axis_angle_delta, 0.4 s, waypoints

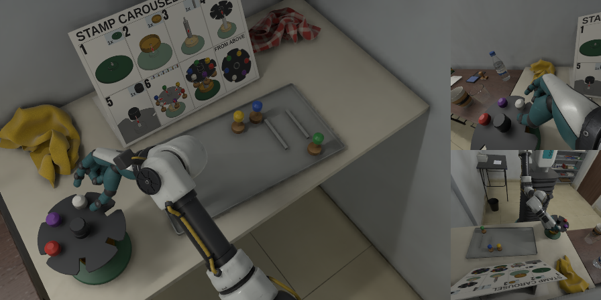R 589 -86 164, 6 76 -64, 100 -7 0, 30, tips 11 15 124, 15 77 126, 6 44 74, -10 40 66, -22 39 59. Base. Camera 166 -60 885, 39 -35 -85, -65 -76 2

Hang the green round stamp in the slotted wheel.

position: -1.4 -16.0 -1.3; rotation: 0.08 -0.03 -1.00 16.0; gripper: 2.9; thumb: 0.4 0.1 0.0; index: 0.0 0.1 0.0; middle: 0.0 0.0 0.0; ring: 0.0 0.0 0.0; little: 0.0 0.0 0.0
base: 0.0 0.0 0.0
